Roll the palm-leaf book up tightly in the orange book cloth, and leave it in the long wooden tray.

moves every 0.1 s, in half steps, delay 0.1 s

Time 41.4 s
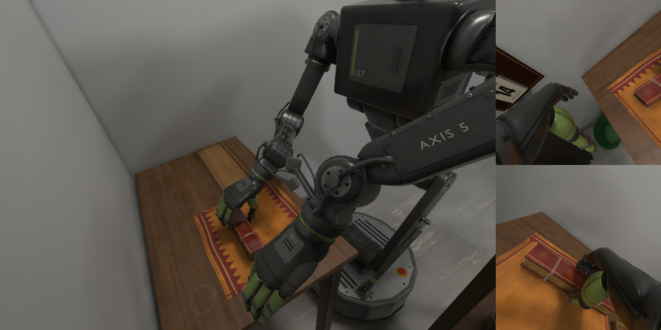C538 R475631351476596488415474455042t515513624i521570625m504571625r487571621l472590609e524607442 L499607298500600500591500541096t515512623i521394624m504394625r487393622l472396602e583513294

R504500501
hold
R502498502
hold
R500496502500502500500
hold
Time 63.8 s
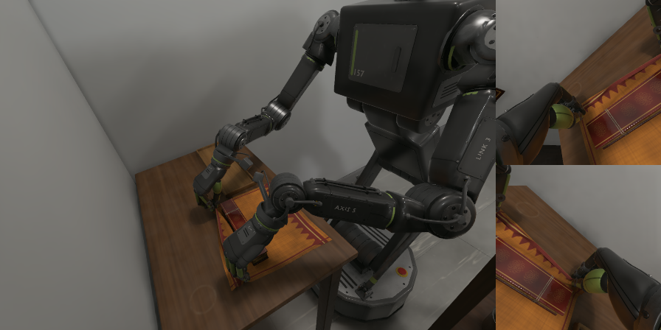C538 R454632370494600496416493447000t514541626i521552626m503551626r487547621l472549610e513601451 L479631322494600497592507538000t514453623i521450625m504450625r488449622l472447609e579601326

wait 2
Lt502492497i499506498m501503498
Lt502493497i499505498
hold
Lt502491497i499506498
Lt503487495i499508497m500504498
Lt503488495
Lt502493498i499506498m500503499
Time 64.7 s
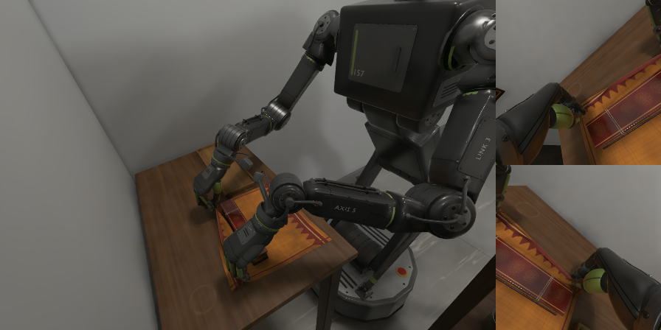C538 R454632370494600496416493447000t514541626i521552626m503551626r487547621l472549610e513601451 L479631322494600497592507538000t514453623i521450625m504450625r488449622l472447609e579601326

Lt502493498
hold
Lt502498499i500503499m500501499
Lt502500499i500502499
hold
Lt502493497i499504498m501503499
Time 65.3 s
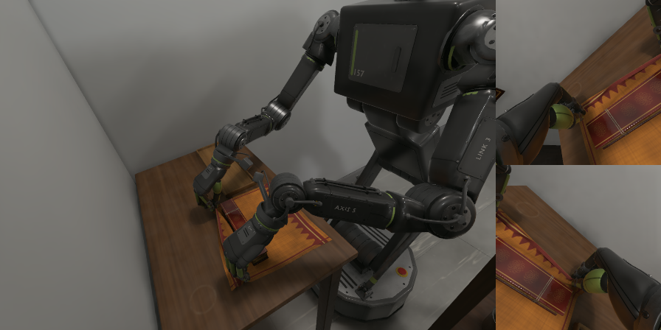C538 R454632370494600496416493447000t514541626i521552626m503551626r487547621l472549610e513601451 L479631322494600497592507538000t513455624i521451625m504450625r488449622l472447609e579601326

Lt503489497i499504498
hold
Lt503490497
Lt503495498i500501499m500502499
Lt503496499
hold
Lt503494499
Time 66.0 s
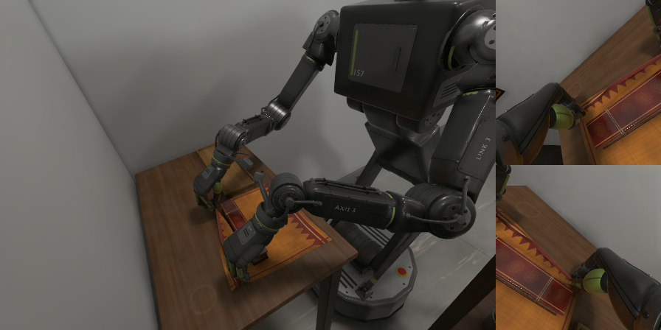C538 R454632370494600496416493447000t514541626i521552626m503551626r487547621l472549610e513601451 L479631322494600497592507538000t513456624i521452625m504450626r488449622l472447609e579601326

Lt503496499i501500500m500501499
Lt502498499i500499500
Lt502501500i500498501m500500499
Lt502500500
Lt503492497i500502499m500502499
Lt503488496i499506498m500504499
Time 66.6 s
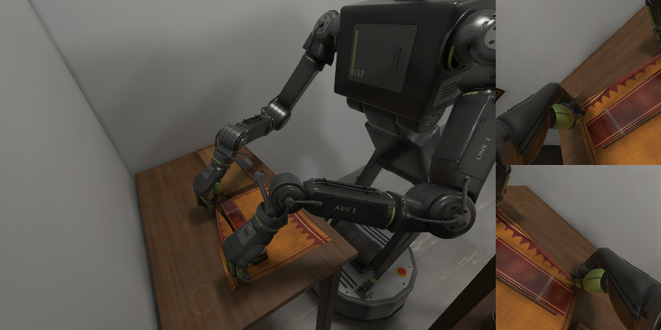C538 R454632370494600496416493447000t514541626i521552626m503551626r487547621l472549610e513601451 L479631322494600497592507538000t513456624i521450625m504449625r488449622l472447609e579601326

Lt503488495i499507497
Lt503489496m501504498
Lt503494498i500504498m501503498
Lt503492497i500505498
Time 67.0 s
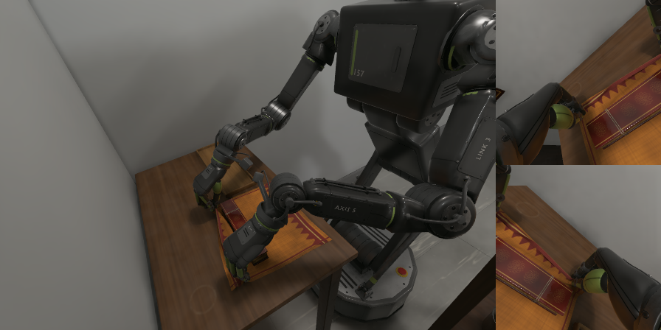C538 R454632370494600496416493447000t514541626i521552626m503551626r487547621l472549610e513601451 L479631322494600497592507538000t513453623i521450625m504449626r488449622l472447609e579601326

Lt503489496i499507497m500504498
Lt503487495i499508497m500505498
Lt503488495
Lt503490496i499507497m501504498
Lt503493497i499506498
hold
Lt503491496i499507497
Lt503491497
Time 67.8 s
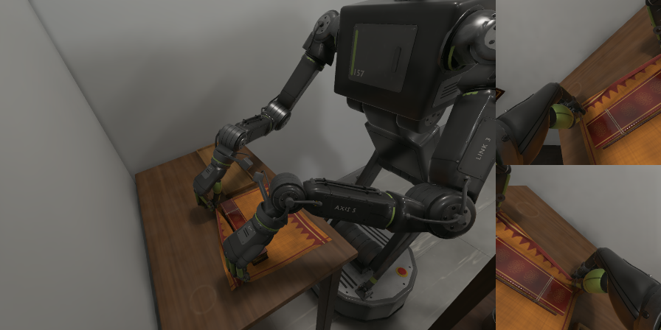C538 R454632370494600496416493447000t514541626i521552626m503551626r487547621l472549610e513601451 L479631322494600497592507538000t513453623i521450626m504449626r488449622l472447609e579601326

hold
Lt503488496i499508497m500505498
Li499508497
Lt503491496i499507497m500504498
Lt503496498i500504498m501503498
hold
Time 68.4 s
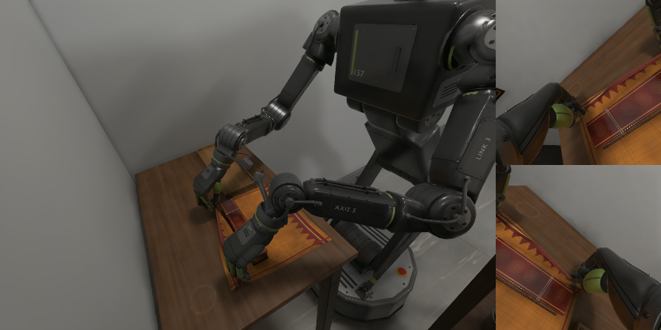C538 R454632370494600496416493447000t514541626i521552626m503551626r487547621l472549610e513601451 L479631322494600497592507538000t513452623i521450625m503449626r488449622l472447609e579601326

Lt503490496i499507497m501504498
Lt503485493i499510496m500506497
Lt504484493m500506497
Lt504486494
Lt503488496i498508497
Lt503489496i498507497m501505498
